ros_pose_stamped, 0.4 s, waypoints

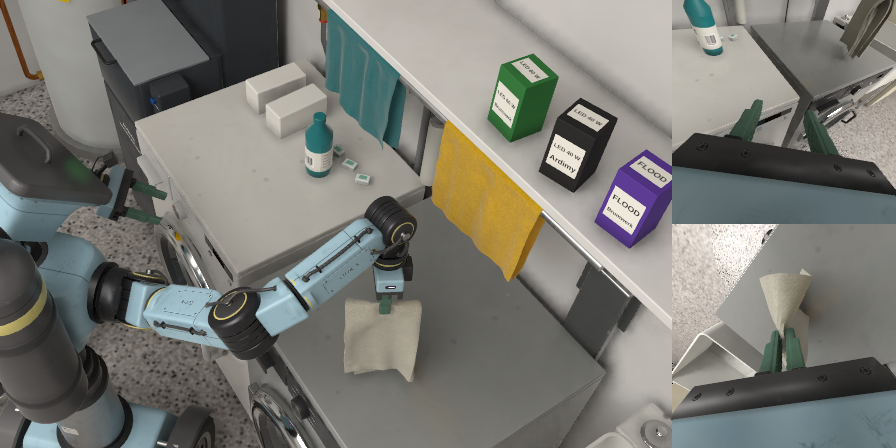R 73 -707 237, -14 -6 -99, 96 25 -15, 7. L 270 -170 148, 17 -88 -45, -99 -15 -7, 58. Camera -727 -746 1422, 63 11 -77, 21 -98 3
right_pose: {position: {x: 0.0726, y: -0.7071, z: 0.2373}, orientation: {x: -0.608, y: -0.790, z: 0.066, w: 0.039}}
right_gripper: {position: 0.0075}
left_pose: {position: {x: 0.2700, y: -0.1699, z: 0.1475}, orientation: {x: 0.633, y: -0.568, z: 0.417, w: 0.320}}
left_gripper: {position: 0.0583}

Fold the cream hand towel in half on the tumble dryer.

right_pose: {position: {x: 0.0727, y: -0.7061, z: 0.2352}, orientation: {x: -0.496, y: -0.860, z: 0.109, w: 0.061}}
right_gripper: {position: 0.0043}
left_pose: {position: {x: 0.2699, y: -0.1700, z: 0.1473}, orientation: {x: 0.633, y: -0.568, z: 0.417, w: 0.320}}
